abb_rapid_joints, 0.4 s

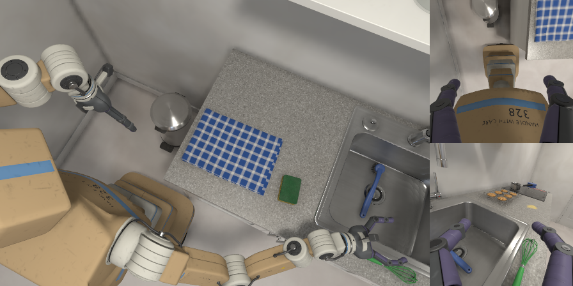R joints 4 45 42 78 4 -35 110, 352 -891 1070, 47 -87 -14, -86 -49 14, 96, tips 0 -57 146, 0 56 146. L joints 168 -13 -127 79 -20 82 -55, 284 -14 1244, 0 0 -100, 0 -100 0, 126, tips 0 75 146, 0 -74 147. Torso joints 510. Camera 141 -389 1956, 27 12 -96, 43 -90 1
T_ROB_R: MoveAbsJ [4.1,45.0,42.2,78.0,3.8,-35.0,109.7], vmax, fine, tool0;
T_ROB_R: g_MoveTo 96.3;
T_ROB_R: Set_thumb [0.0,-56.6,146.2];
T_ROB_R: Set_index [0.0,56.3,146.3];
T_ROB_L: MoveAbsJ [167.5,-13.3,-127.2,79.3,-19.6,81.5,-55.5], vmax, fine, tool0;
T_ROB_L: g_MoveTo 126.1;
T_ROB_L: Set_thumb [0.0,74.6,146.0];
T_ROB_L: Set_index [0.0,-74.1,146.5];
Set_torso [509.9];

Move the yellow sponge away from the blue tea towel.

T_ROB_R: MoveAbsJ [-17.5,48.5,52.9,90.5,-33.9,-12.5,129.3], vmax, fine, tool0;
T_ROB_R: g_MoveTo 97.1;
T_ROB_R: Set_index [0.0,56.4,146.3];
T_ROB_L: MoveAbsJ [167.5,-13.4,-127.2,79.4,-19.6,81.4,-55.5], vmax, fine, tool0;
Set_torso [510.7];
